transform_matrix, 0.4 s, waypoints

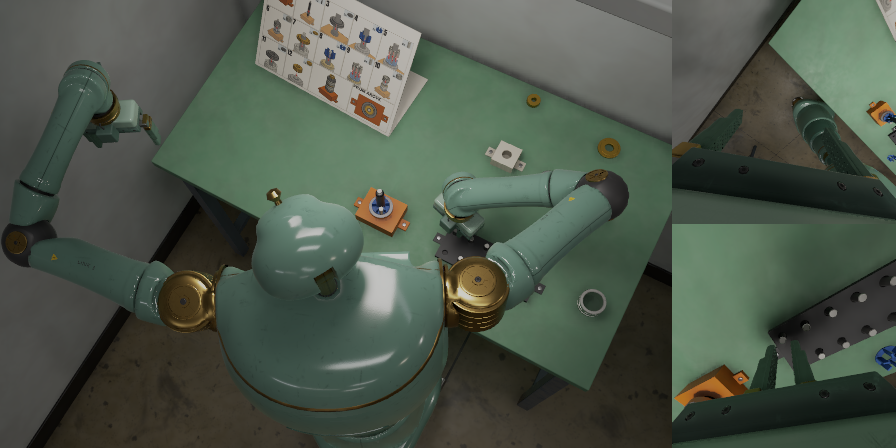R 302 -250 909, 0 0 -100, -73 -68 0, 20. L 394 419 1251, 0 0 -100, 0 -100 0, 110. Base. Camera -265 -117 2548, 34 8 -94, 0 -100 -9
right matrix: 0.682 -0.732 -0.003 0.302 -0.731 -0.682 0.003 -0.250 -0.004 0.000 -1.000 0.909; gripper: 0.020
left matrix: 1.000 0.001 0.000 0.394 0.001 -1.000 -0.001 0.419 0.000 0.001 -1.000 1.251; gripper: 0.110
base: 0.000 0.000 0.000

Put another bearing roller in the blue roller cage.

right matrix: 0.682 -0.731 -0.001 0.301 -0.731 -0.682 -0.002 -0.246 0.001 0.002 -1.000 0.886
left matrix: 1.000 0.001 0.000 0.394 0.001 -1.000 0.000 0.419 0.000 0.000 -1.000 1.250
